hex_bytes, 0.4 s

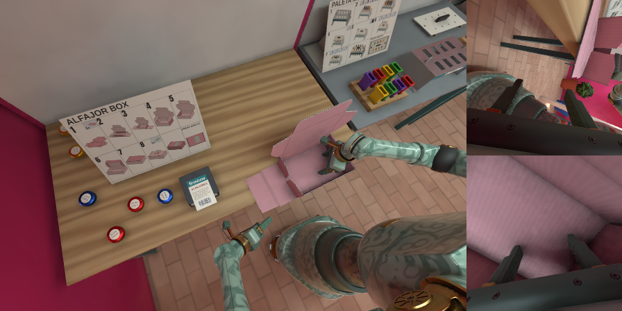R 406 820 287, -13 99 5, 35 0 94, 76. L 145 863 50, 67 50 55, 46 -86 22, 70. Base. Camera 1636, 3 93 36, 100 -3 0

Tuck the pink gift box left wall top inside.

8008008008008008004EFA077B88EC7E298D7E9651800801803
